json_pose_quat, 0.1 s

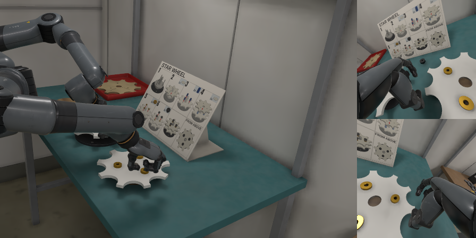R 376 -434 947, 8 14 -99, 84 -55 -1, 21, tips 17 21 108, 26 72 109, 6 44 75, -13 40 67. L 403 -203 962, 4 -16 -99, -95 -30 1, 21, tips 17 -20 108, 26 -72 109, 6 -44 74, -13 -40 66. Base. Camera -215 -1130 1539, 65 64 -41, 72 -68 9
{"right": {"position": [0.376, -0.434, 0.947], "rotation": [0.044, -0.876, -0.475, -0.071], "gripper": 0.021, "thumb": [0.017, 0.021, 0.108], "index": [0.026, 0.072, 0.109], "middle": [0.006, 0.044, 0.075], "ring": [-0.013, 0.040, 0.067]}, "left": {"position": [0.403, -0.203, 0.962], "rotation": [0.053, 0.805, -0.588, 0.067], "gripper": 0.021, "thumb": [0.017, -0.020, 0.108], "index": [0.026, -0.072, 0.109], "middle": [0.006, -0.044, 0.074], "ring": [-0.013, -0.040, 0.066]}, "base": [0.000, 0.000, 0.000]}

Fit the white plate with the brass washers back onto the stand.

{"right": {"position": [0.375, -0.441, 0.932], "rotation": [0.045, -0.870, -0.486, -0.071], "gripper": 0.022, "thumb": [0.017, 0.020, 0.107], "index": [0.026, 0.073, 0.109], "ring": [-0.013, 0.040, 0.066]}, "left": {"position": [0.403, -0.210, 0.930], "rotation": [0.056, 0.803, -0.589, 0.070]}}
